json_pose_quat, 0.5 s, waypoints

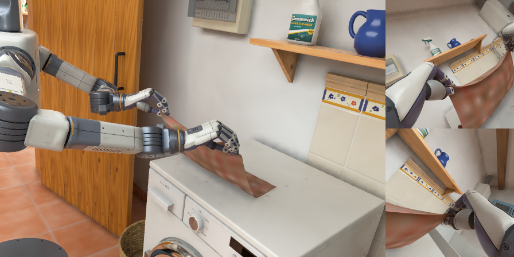R 626 -536 1034, 84 -20 -51, 50 -12 86, 0, tips 14 39 126, 22 52 126, 4 50 125, -12 47 122, -28 49 110. L 528 -232 1035, 80 -31 -51, -48 17 -86, 0, tips 15 -42 126, 21 -52 126, 4 -48 126, -12 -46 121, -28 -49 109. Base. Camera 203 -1236 1361, 37 87 -33, 93 -36 11
{"right": {"position": [0.626, -0.536, 1.034], "rotation": [0.388, 0.682, 0.539, 0.306], "gripper": 0.000, "thumb": [0.014, 0.039, 0.126], "index": [0.022, 0.052, 0.126], "middle": [0.004, 0.050, 0.125], "ring": [-0.012, 0.047, 0.122], "little": [-0.028, 0.049, 0.110]}, "left": {"position": [0.528, -0.232, 1.035], "rotation": [0.277, -0.496, 0.714, -0.409], "gripper": 0.000, "thumb": [0.015, -0.042, 0.126], "index": [0.021, -0.052, 0.126], "middle": [0.004, -0.048, 0.126], "ring": [-0.012, -0.046, 0.121], "little": [-0.028, -0.049, 0.109]}, "base": [0.000, 0.000, 0.000]}

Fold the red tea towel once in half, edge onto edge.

{"right": {"position": [0.673, -0.520, 1.140], "rotation": [0.436, 0.656, 0.514, 0.340], "thumb": [0.017, 0.060, 0.119], "index": [0.020, 0.041, 0.122], "middle": [0.004, 0.046, 0.123], "ring": [-0.012, 0.048, 0.122]}, "left": {"position": [0.575, -0.215, 1.140], "rotation": [0.297, -0.450, 0.703, -0.464], "thumb": [0.017, -0.061, 0.119], "index": [0.020, -0.039, 0.121], "middle": [0.004, -0.042, 0.123]}}
